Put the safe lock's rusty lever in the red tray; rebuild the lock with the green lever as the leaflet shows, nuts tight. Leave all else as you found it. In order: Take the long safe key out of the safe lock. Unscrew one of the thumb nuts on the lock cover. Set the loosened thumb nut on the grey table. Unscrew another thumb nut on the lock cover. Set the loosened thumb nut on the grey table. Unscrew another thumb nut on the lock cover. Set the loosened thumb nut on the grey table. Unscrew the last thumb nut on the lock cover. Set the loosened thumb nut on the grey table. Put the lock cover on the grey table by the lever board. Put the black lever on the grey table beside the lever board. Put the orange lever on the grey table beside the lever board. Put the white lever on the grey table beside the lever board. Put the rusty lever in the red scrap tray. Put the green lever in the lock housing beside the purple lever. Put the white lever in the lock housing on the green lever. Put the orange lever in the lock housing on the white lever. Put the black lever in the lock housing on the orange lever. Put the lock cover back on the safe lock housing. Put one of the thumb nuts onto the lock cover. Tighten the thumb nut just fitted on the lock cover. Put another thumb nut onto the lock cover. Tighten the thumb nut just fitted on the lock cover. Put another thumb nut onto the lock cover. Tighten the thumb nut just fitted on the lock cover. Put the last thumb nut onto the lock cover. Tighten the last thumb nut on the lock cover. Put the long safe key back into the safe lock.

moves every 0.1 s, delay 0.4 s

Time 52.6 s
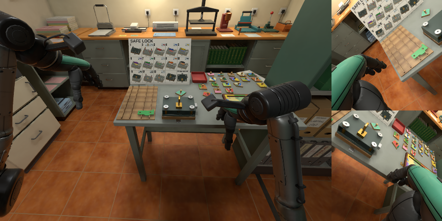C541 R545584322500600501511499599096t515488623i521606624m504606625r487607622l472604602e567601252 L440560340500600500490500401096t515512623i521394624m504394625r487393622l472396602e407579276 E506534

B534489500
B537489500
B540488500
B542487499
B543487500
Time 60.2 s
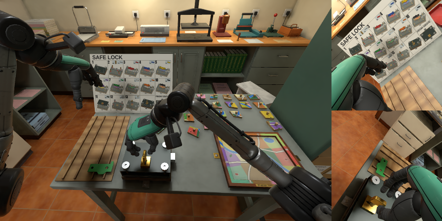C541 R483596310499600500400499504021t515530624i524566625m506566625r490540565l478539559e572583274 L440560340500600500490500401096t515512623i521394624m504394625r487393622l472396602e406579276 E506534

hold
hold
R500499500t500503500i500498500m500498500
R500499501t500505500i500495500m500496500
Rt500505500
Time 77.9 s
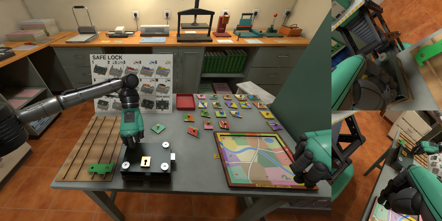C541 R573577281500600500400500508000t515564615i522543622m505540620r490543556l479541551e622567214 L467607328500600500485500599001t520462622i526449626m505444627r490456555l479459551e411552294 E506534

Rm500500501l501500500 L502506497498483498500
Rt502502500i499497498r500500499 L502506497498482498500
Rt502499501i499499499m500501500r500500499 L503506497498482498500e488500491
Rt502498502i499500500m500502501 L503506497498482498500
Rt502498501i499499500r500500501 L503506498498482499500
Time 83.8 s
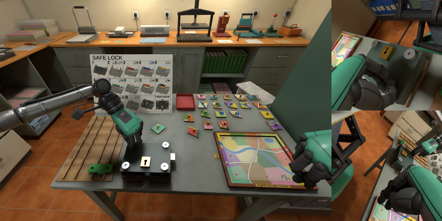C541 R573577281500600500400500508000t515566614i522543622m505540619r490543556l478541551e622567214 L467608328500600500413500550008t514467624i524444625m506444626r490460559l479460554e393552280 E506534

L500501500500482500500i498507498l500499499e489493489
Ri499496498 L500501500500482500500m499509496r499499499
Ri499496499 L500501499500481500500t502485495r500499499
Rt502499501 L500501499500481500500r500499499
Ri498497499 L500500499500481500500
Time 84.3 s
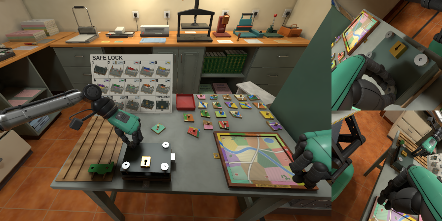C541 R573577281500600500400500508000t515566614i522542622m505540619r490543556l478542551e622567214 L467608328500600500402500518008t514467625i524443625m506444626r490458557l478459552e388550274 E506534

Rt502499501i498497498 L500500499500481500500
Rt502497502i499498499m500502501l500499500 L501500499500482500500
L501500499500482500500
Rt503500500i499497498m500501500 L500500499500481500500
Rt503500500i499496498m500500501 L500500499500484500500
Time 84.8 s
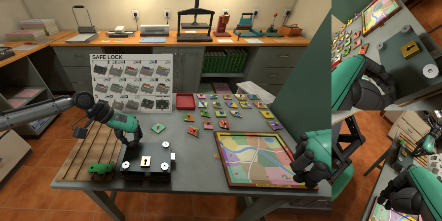C541 R573576281500600500400500508000t514565615i521542622m505540619r490543556l478542551e622567214 L467607328500600500401500484007t515466625i524443626m505445626r490457556l478458551e383548268 E506534

Rt503503498i499496498m500499500 L500500499500488500500i498507497
L500500499500493500500
hold
Rt503501500
hold
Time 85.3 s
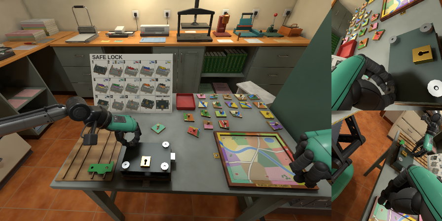C541 R573576281500600500400500508000t514564615i522543622m505541619r490543556l478541551e622567214 L467607328500600500411500455007t515467624i524443626m505445626r490457556l478458551e381546265 E506534

hold
Rt502500500 L500500500499497501500
L500500500499493501500
L501501499500489500500
L500501499500485500500
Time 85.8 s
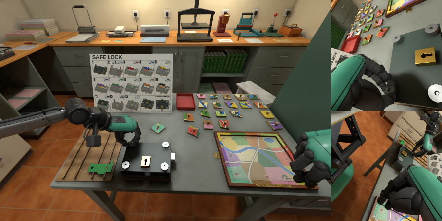C541 R573576281500600500400500508000t515565615i522542622m505540619r490543556l478541551e622567214 L467607328500600500413500451007t515466624i524444625m505445626r490457556l478458551e381546264 E506534

L500500499500482500500
Rt503500500 L500500499500481500500
L501500499500482500500
L501500499500482500500
L501500499500481500500
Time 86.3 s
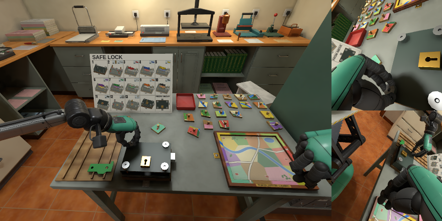C541 R573576281500600500400500508000t514566615i522542622m505540619r490543556l478541551e622567214 L467607328500600500421500438007t515466624i524443625m505445626r490457556l478458551e381546264 E506534

L501500499500481500500e503501506
L500500499500482500500e504501507
L500500500500482500500e505504507
L501500500500481500500e506506508
L501500499500481500500
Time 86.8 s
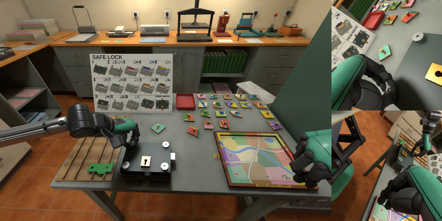C541 R573576281500600500400500508000t515565615i522542622m505540619r490543556l478541551e622567214 L467607328500600500449500414007t515466624i524443625m505445626r490457556l478458551e381547264 E506534

L500500499500482500500
Rt502500500 L500500500499482501500
L500500500499481501500
Rt503501499 L501500500500481500500
Rt503501499 L501500500500482500500
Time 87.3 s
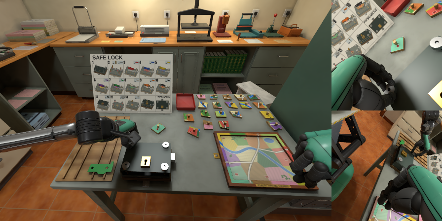C541 R573577281500600500400500508000t515565615i522542622m505540619r490543556l478541551e622567214 L466608328501600500480500402007t515466624i524443625m505445626r490457556l478458551e384550268 E506534

Rt503501500 L501500500500482500500
L501500500499482501500
L501500500499482501500
L501500500500482500500e514505514
Rt503500500 L501500500500481500500
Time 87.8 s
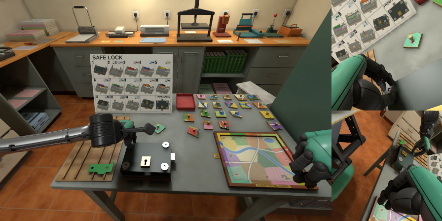C541 R573577281500600500400500508000t515565614i522542622m505540619r490543556l478541551e622567214 L466608327501600500513500401007t515466624i524443625m505445626r490457556l478458551e389555275 E506534

Ri499497499 L500500500500481500500
L501500500500482500500
L501500500499484500500
Rt502499501i499497499m500501501 L501500500499488500500
L500500500500493500500
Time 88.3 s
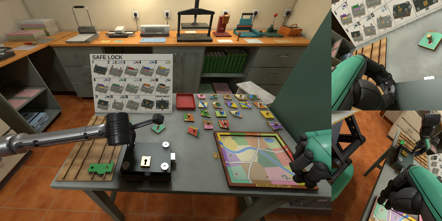C541 R573576281500600500400500508000t515565615i522542622m505540619r490543556l478541551e622567214 L466607327500600500546500411007t515466624i524443625m505445626r490457556l478458551e396558281 E506534

Rt502497501i499498498m501501501
Rt501488506i500503501m501506504r500500502l501500501
Rt502495503i499500500m501503502r500499503l501499502
Rt501497502i499499500m500502501r500499502
Rt501495502i499499499m500503501
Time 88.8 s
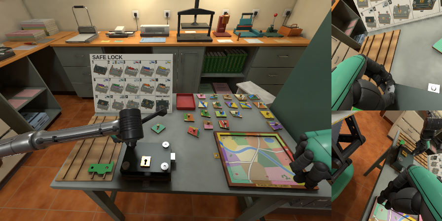C541 R573576281500600500400500508000t515563616i523543623m505541620r490543556l478541551e622567214 L466607327501600500564500423007t515466624i524443625m505445626r490457556l478458551e400560284 E506534

Rt501495502m500503502r500500501l500500501 Lt501486496
Rt501500500i499498498m500501501 Lt500493498i499504499m500504498
Rt502507496i499495497m500498499r500500499 Lt500501500i500499500m500499500
Rt503509495m500497498r500501498l500501499
Rt503509495i498495498l500501498 Lt500502500i500498500m500498500r500500501
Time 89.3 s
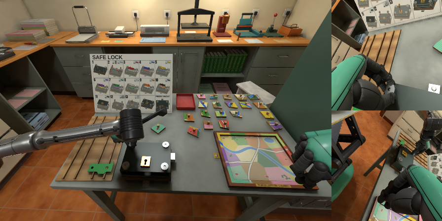C541 R573576281500600500400500508000t515559618i522545623m505542620r490542559l479540553e622567214 L466607327501600500564500423007t515466624i524443625m505445626r490457556l478458551e401560284 E506534

Rt502505497i498497499r499501498 Lt500502500i500497500m500497500
Rt501500500m500501501 Lt500503500i500496500m500495500l500500501
Rt501497502i500498499m500502502 Lt500508500i499491500m500488499r500502504l500501504
Rt502499502i499496499m500502502 Lt500510500i499489500m501487499r500502506l501502505
Rt502499501 Lt500507500r500502507l501502506
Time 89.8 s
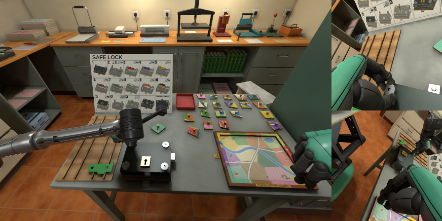C541 R573576281500600500400500508000t516565615i522543622m505540619r490543557l479541552e622567214 L466607327501600500564500423012t515469625i525440626m505442626r490457556l478458551e401560284 E506534

Rt501495503i499499499m500503502 Lt500503500r500501505
Rt501491504i500499499m501506503r500499501l500500501 Lr500500503l500501503
Rt501493504i500498499m501505503r500499502l500499501
Rt502497502i499497499m500503502 Lr500500501l500500501
Rt501496503i499498499
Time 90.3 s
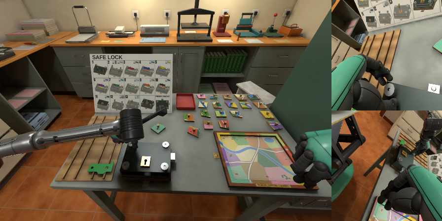C541 R573576281500600500400500508000t515565615i522545624m505539619r489543556l479542552e622567214 L467607327501600500563499423036t515479625i524428626m506428625r490460563l479461557e401561284 E506534

Rt500493504i500499500m501505503
Rt501494503i500499499
Rt501492504i500499499
Rt500490505i499500500m501506504r501500501l500500501
Rt500493504i499500500m501505503
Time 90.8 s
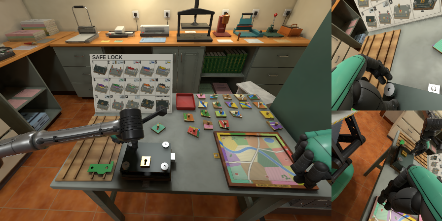C541 R573576281500600500400500508000t515564615i522544623m505539619r489542558l479541553e622567214 L467607327501600500563499423037t515479625i524427626m506427625r490460566l479461560e401561284 E506534

Rt500492504
Rt500491504i500500499m501506503
Rt500492504i500499500m501505503
Rt501495503i500498500m500504503
Rt501496502i500498499m500504502
Rt500491505i500500499m501506504
Rt501492504i499499499m501506503
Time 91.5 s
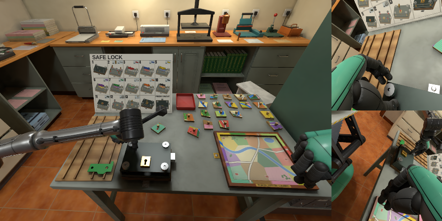C541 R573576281500600500400500508000t516564615i522544623m505539619r490542559l479541554e622567214 L466607327501600500564500423037t515479625i524427626m506427625r490460566l479461560e401560284 E506534

Rt501497502i499498499m500503502
Rt500496503i499499500m500504502r500500499
Rt501496502l500500499
Rt501495503
Rt501493503i500499499m501505503
Rt501495503i500498499m501504503
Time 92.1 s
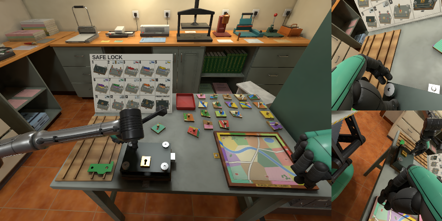C541 R573576281500600500400500508000t516564616i522543622m505539619r490542559l479541554e622567214 L466607327501600500564500423037t515479625i524427626m506427625r490460566l479461560e401561284 E506534

hold
Rt500494503m501505503
Rt500490505i500501501m501507504r500500501l500500501
Rt500489505
Rr500499502l500500501
Rt500488506i500500499l500500501
Rt500489505
Rt500491504i499499499m501506503
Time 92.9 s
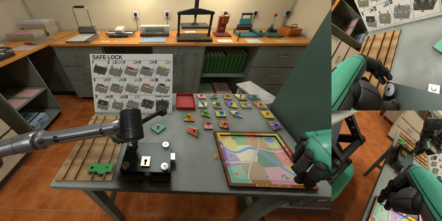C541 R573576281500600500400500508000t516563616i523546624m505539620r490542559l478541553e622567214 L466607327501600500563499423037t515479625i524427626m506427625r490460566l479461560e401561284 E506534

Rt500495503i499499500m500505502
Rt500497502i499498500m500504502r500501499
Rt501497502l500500499
Rt501494503i500498499m501505503
Rt501493503i500498499m501506503
Rt501492504i500499499
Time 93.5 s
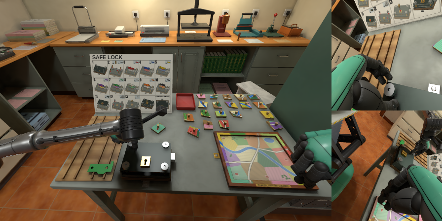C541 R573576281500600500400500508000t515563616i522545623m505539619r490541560l478541554e622567214 L466607327501600500564499423037t515479625i524427626m506427625r490460566l479461560e401561284 E506534

Rt500494503i499499499m501505503
Rt500496503i499498499m500504503
Rt500497502i499498499m500503502
Rt500496502m500504502r499500499
Rt501494503i499499500m501504503
Rt501497501i499498499m500504502
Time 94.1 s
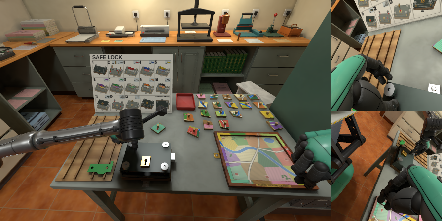C541 R573576281500600500400500508000t516563616i522544623m505539619r490542559l478541553e622567214 L466607327501600500564500423037t515479625i524427626m506427625r490460566l479461560e401561284 E506534

Rt501496502i499498499
Rt501494503i500499499m501505503 Lt500501500i500499500m500499500
Rt502500501i499497499m500503502 L500500500500506500500
Rr500500499l500501499 L500500500500515500500
Ri498495498 L500500500500529500500
Rt501497501i498495498m501502502l501500499 L500500500500543500500e468479474
Rt502498501 L499500499500552500500
